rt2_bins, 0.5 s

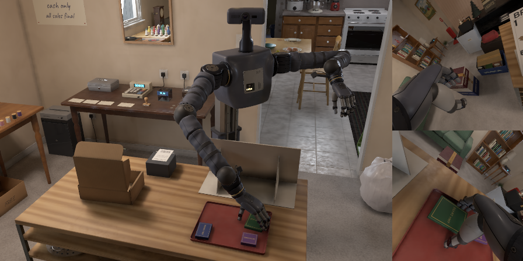R 614 -382 21, 0 1 -100, 81 58 1, 90, tips 15 -5 125, 21 100 125, 4 99 126, -12 100 122, -28 100 105. L 499 195 305, 13 -4 -99, -94 31 -14, 41, tips 15 -19 124, 21 -75 125, 4 -75 125, -12 -76 122, -28 -77 109. Base. Camera 1455 -1109 945, -78 45 -43, 51 86 -3

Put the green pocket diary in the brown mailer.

0 128 129 127 128 128 128 15 128 128 128 128 128 128 128 128 128 128 128 128 128 128 128 128 128 128 128 128 128 146 128 128 128 128 128 128 128 128 128 128 128 128 128 128 128 128 128 128
